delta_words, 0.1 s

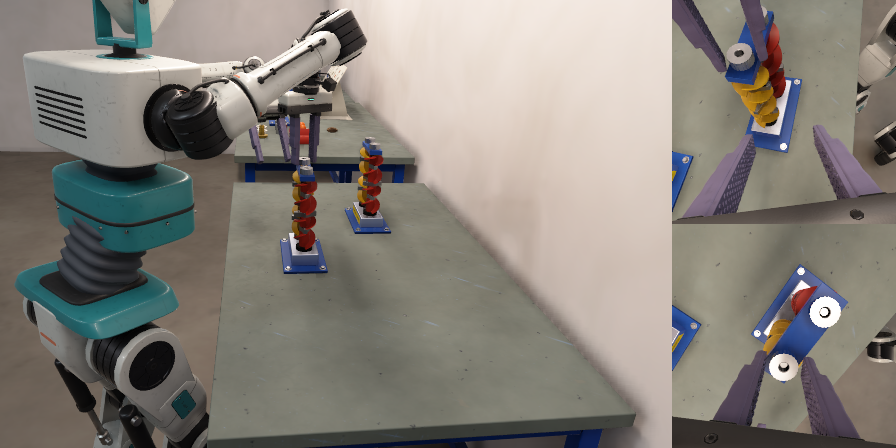R -64 371 1382, 0 100 0, -82 0 -58, 40. L -148 395 1464, 26 81 -53, -89 0 -45, 67. Base. Camera 629, 2 37 93, 100 -5 0

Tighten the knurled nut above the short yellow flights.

R down 1 ccw 25 L right 0 B500500500
